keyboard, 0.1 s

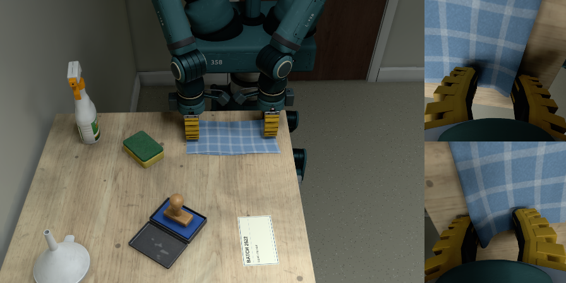R -67 847 920, 0 100 0, 3 0 -100, 42. L 136 847 928, 0 100 -1, -3 1 100, 42. Camera 866, -1 70 71, 100 2 0

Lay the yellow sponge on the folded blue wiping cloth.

R> r5 x2 L> r6 x2
